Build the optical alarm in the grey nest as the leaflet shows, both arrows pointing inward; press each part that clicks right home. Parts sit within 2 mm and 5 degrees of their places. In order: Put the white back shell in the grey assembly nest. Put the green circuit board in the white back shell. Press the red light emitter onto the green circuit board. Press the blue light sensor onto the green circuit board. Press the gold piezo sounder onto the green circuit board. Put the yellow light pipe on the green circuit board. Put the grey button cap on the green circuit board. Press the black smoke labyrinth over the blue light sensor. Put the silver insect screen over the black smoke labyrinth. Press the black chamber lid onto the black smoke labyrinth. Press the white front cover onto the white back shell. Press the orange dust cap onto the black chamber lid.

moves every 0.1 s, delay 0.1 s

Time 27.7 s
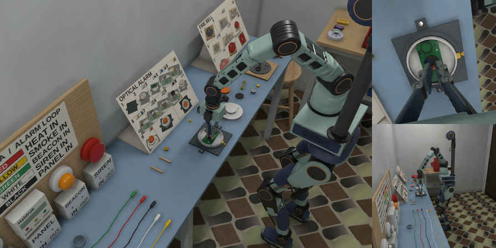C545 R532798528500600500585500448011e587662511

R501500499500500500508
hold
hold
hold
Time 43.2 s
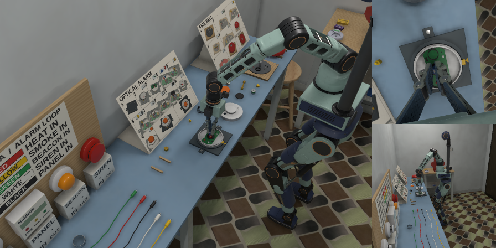C545 R533797534500600500585500448007e601671533

R500504500
R500503500
R501503500
hold
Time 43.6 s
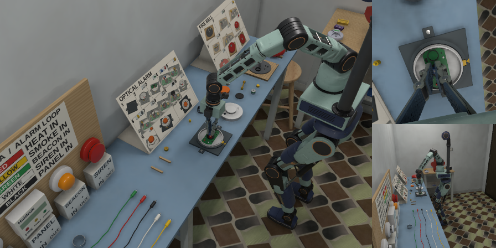C545 R533798534500600500585500448007e600671533

hold
R500501500
R500501500500500499514
R500500500500500499506
R500500500500500500500
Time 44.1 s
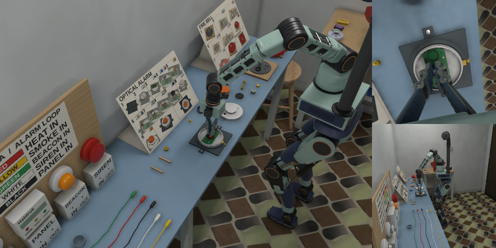C545 R533798534500600500585500448007e600672533

R500500500
hold
hold
hold
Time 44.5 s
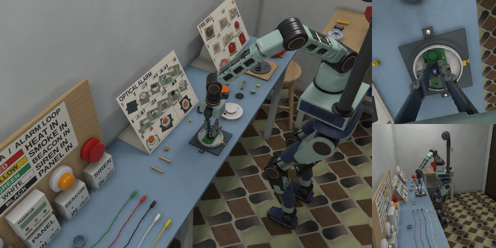C545 R533798534500600500585500448017e600672533

hold
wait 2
R500491500
R500482500
R501473500
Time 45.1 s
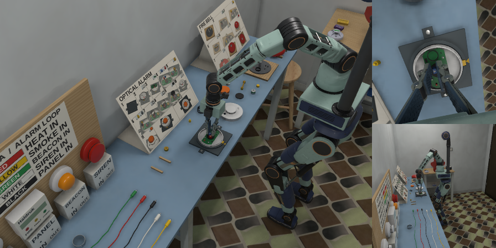C545 R533797534500600500585500448013e601671533

R501469500
R500474500
R500482500
R499490500
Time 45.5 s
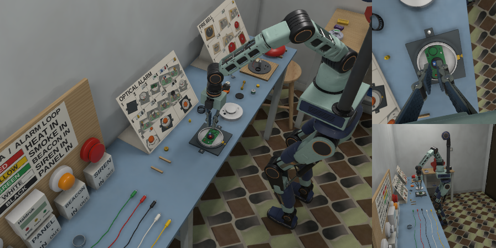C545 R533785534500600500585500448013e605664534

R500497500
hold
hold
hold
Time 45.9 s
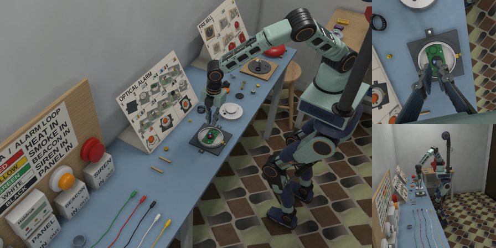C545 R533783534500600500585500448013e606663534

B499504500
R500500500 B499510500
B498517500
B497523500
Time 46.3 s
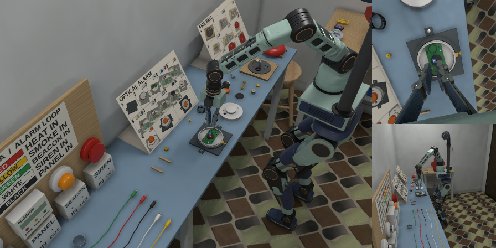C545 R532782532500600500585500448013e605663533

B497527500
B497530500
B496533500
B496534500
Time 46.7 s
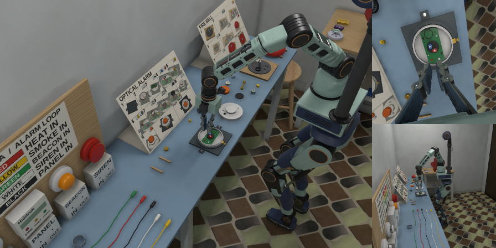C545 R526782523500600500585500448013e599663523

B496533500
B496531499
B496528499
B497523500
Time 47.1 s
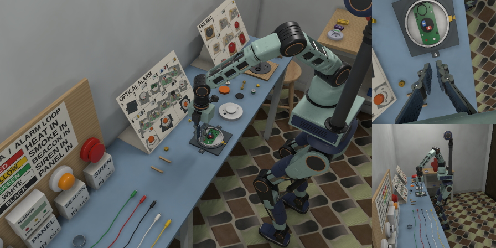C545 R518783510500600500585500448013e592663511

B498517500
B499511500
hold
hold
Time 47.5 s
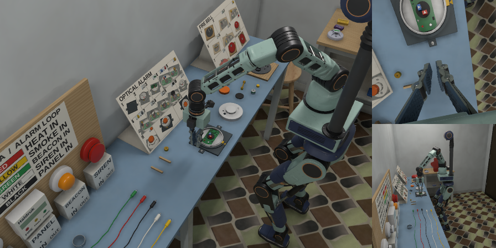C545 R514783503500600500585500448013e587663503

hold
hold
hold
hold
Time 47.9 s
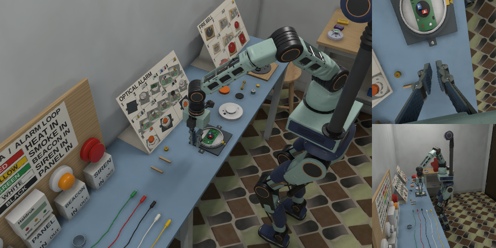C545 R514783503500600500585500448013e587663504

R492502503500499500500
R484504506500496500540
R479507507500486500540
R477508508500476500540
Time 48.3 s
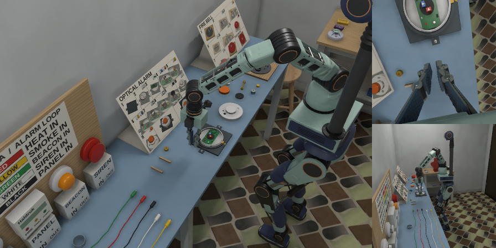C545 R511783504500600500587500450015e585666504

R475509509500470500540
R474509510500466500528
R474509509500464501500
R475509508499464501500
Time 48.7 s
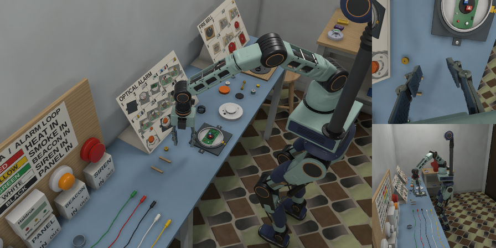C545 R500787508501600501600499491066e576674510

R476510508499465500500
R476511509500467500500
R477512509500473501500
R479512508500480501500
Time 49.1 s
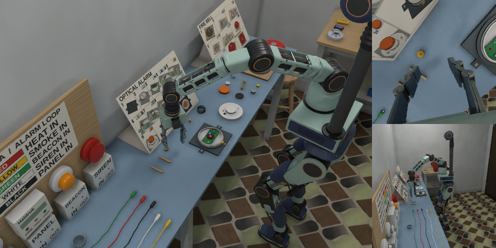C545 R490791512501600501590499543066e569685517

R483510506500489501500
R487507504
R493503502
R498501501
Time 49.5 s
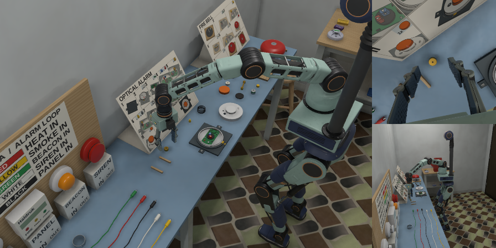C545 R482796515500600501580499560066e564695521

R500500500
hold
R500500500500499500471
R500502500500493500500
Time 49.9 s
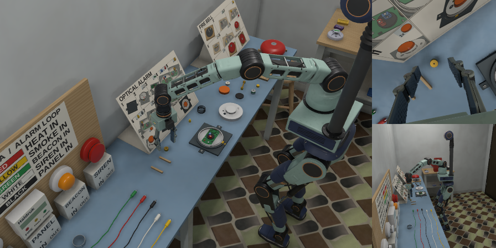C545 R482796515500600501580500560066e564696521

R500505500500487500500
R500507500500481500500
R499507500500478500500
R500508499500484500500
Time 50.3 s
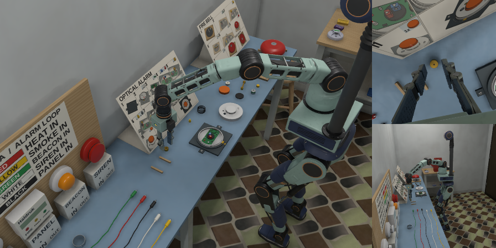C545 R482798515500600501565500576037e563697522

R501509500500491500500
R501508500
R500505500
R500503500
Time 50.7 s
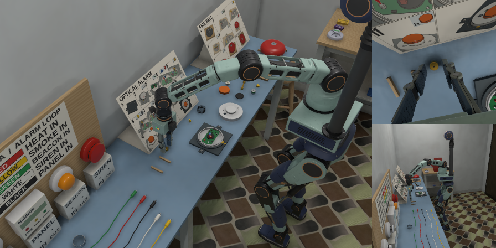C545 R482801515500600501555499584037e563698523

R500501500
hold
hold
R500500500500500500473
hold
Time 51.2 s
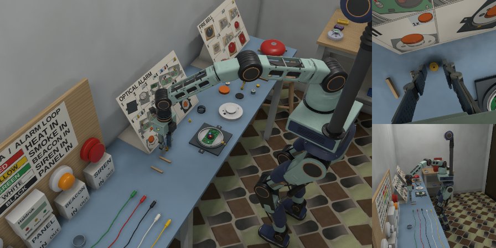C545 R482802515500600501555500584037e563699523

hold
hold
hold
hold
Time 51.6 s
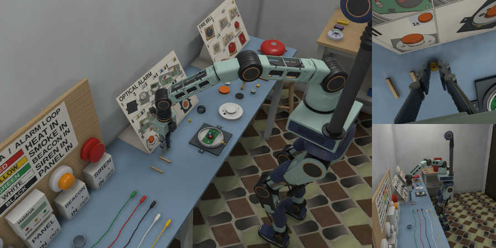C545 R482802515500600501555500584019e563699523

hold
hold
R500496500
R500490499
R500486499
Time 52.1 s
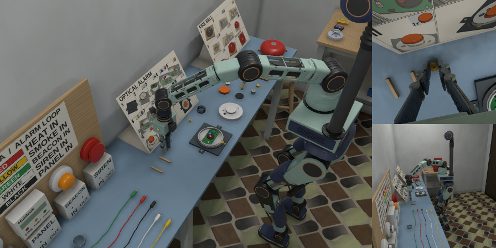C545 R482802515500600501555500584019e563698523

R500486499
R501490500
R500495500
hold
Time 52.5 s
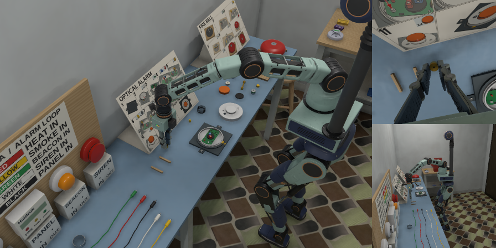C545 R482796515500600501555500584019e564695523

hold
hold
R506493502500499500500
R514486504500496500500
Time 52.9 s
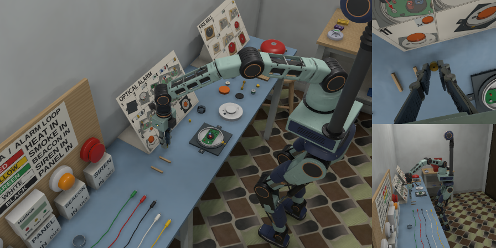C545 R482796515500600501555500584019e564695523

R527483507500488500500
R538486511500480499500
R547491516500472499500
R552497519500465499500
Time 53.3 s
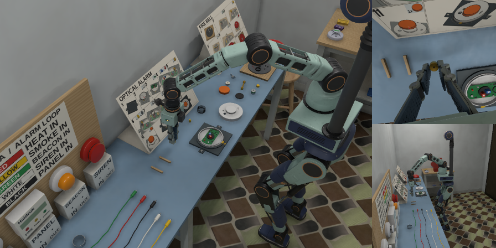C545 R493790518499600501539500592019e570678525

R555501523500463499500
R554502525500463498500
R551502525500465498500
R545502523500470498500
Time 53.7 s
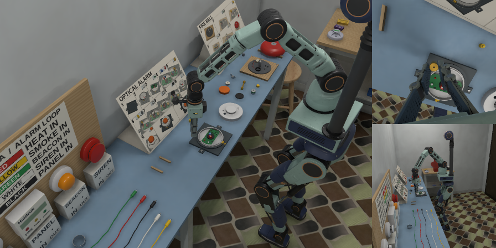C545 R516789528499600500486500599019e582661535

R537503520500478499500
R529505516500487499500
R520506511
R512505507501499499500
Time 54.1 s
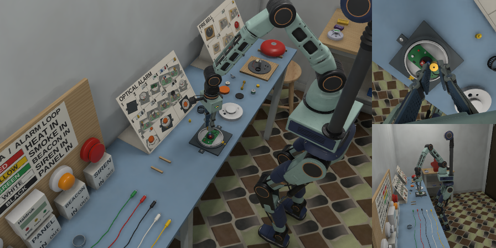C545 R533791536499600500453500588019e589654543

R507503504
R504502502
R503502502500500500500
R503502501
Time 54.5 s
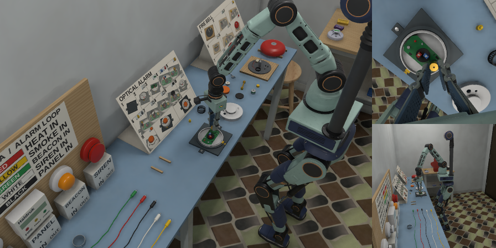C545 R536792538500600501452499588019e590653543

hold
hold
hold
R500501501
R500503501
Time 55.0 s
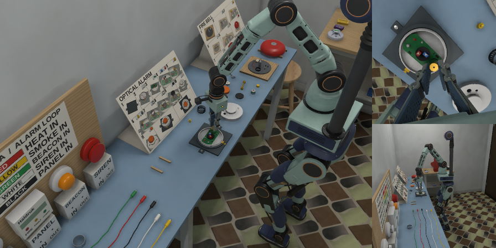C545 R537793539500600501452500588019e590653543

R501505501
R501505500
R500505500
R500505500
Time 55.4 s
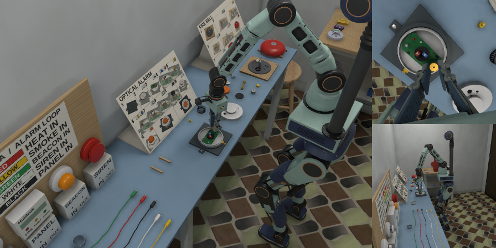C545 R537795539500600501452500588019e589654543

R500505500
R500504500
R500503499
R500503499
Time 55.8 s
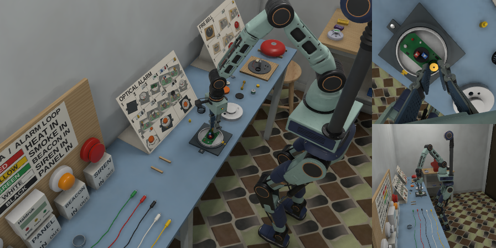C545 R537797539500600501452500588019e588655543

R500503500
R500503500
R500504500
hold
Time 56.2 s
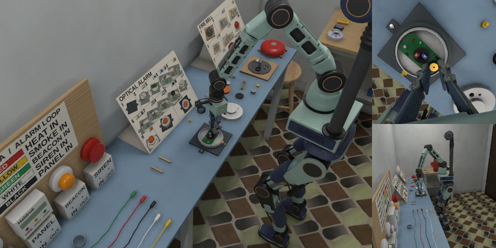C545 R537798539500600501452499588019e587656543

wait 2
R500502500
R500500500500500500514
R500500500500500500508
hold
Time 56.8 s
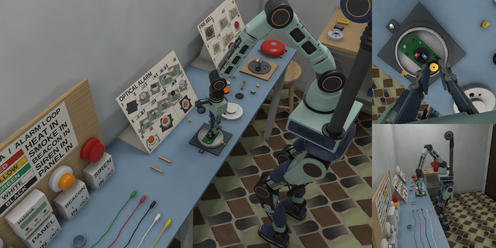C545 R537798539500600501452499588026e587656543

hold
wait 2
R500491500
R499482502500501500524
R490482508500507500500
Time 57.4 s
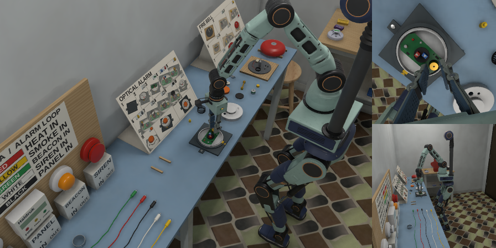C545 R537795539500600501452499588027e588655543

R479489516500516500500
R471496522499526499500
R468500524499533500500
R467502525500537500500
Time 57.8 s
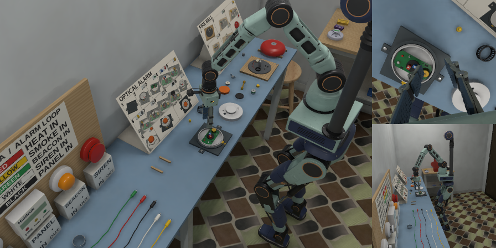C545 R528791546500600500480500598051e588655545

R467503523501536500500
R470505521501529501500
R475506519500521501500
R481506515500511501500
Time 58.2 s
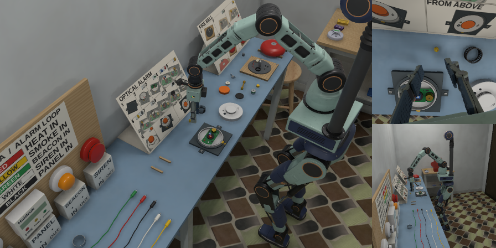C545 R514792556501600500528500596051e580664545

R486506510
R493504504
hold
hold
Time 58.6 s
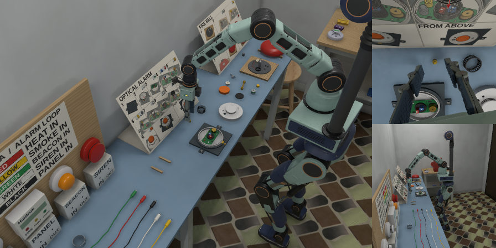C545 R509795559500600500534500594051e576669547

hold
R500505501500500500472
R500511502
R501514501
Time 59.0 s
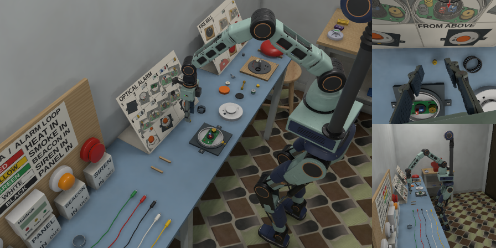C545 R509796560500600500534500594047e576670547

R501513501
R500510500
R499507500
hold
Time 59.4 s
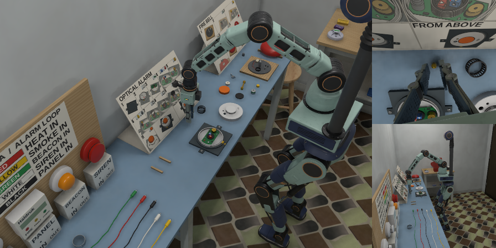C545 R509801560500600500534500594023e574673548

hold
hold
R500500500500500500476
hold
hold
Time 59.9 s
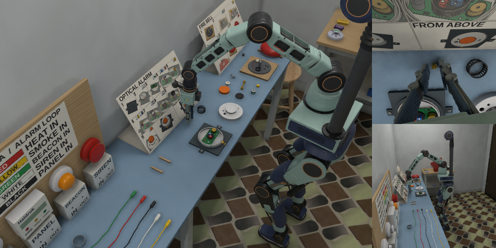C545 R509801560500600500534500594022e573673548

hold
hold
hold
R501497500
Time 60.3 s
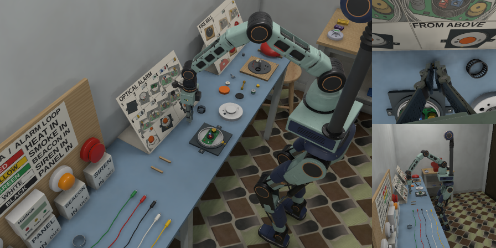C545 R509801560500600500534500594005e573673548

R501490500
R500485500
R500485500
R500490500
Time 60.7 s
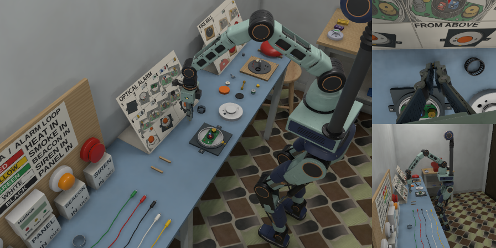C545 R509798560500600500534500594004e575671547

hold
R500499500
hold
hold
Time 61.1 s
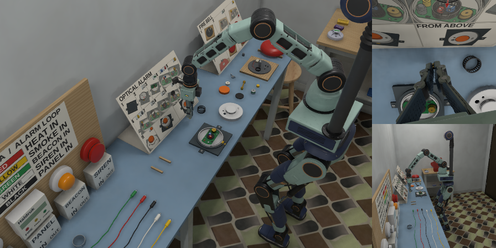C545 R510795560500600500534500594004e576669547

R504495492
R508490483
R513486470501499500500
R518486459500498499500
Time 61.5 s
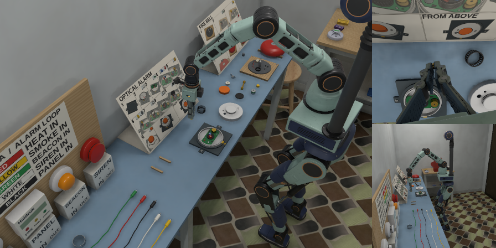C545 R512792555500600500533500594004e578667545

R522491453500497499500e514482473
R522497453500497499500
R518502460500498500500
R514505466
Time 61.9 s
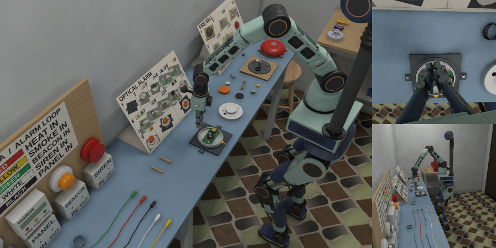C545 R521789535500600501530499596004e584659534

R509505476499499500500
R506505484
R504504491
R502502495
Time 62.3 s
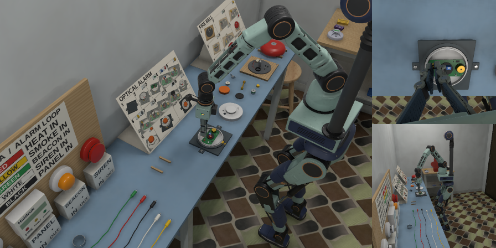C545 R525791525500600500529500596004e585657529

R501501497
R501502498
hold
hold
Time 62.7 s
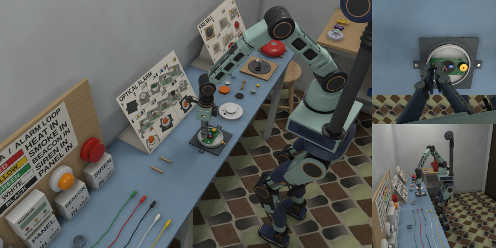C545 R525792524500600500529500596004e585658528

hold
R500501500
R501503501
R501504501
R501504501
R500505500
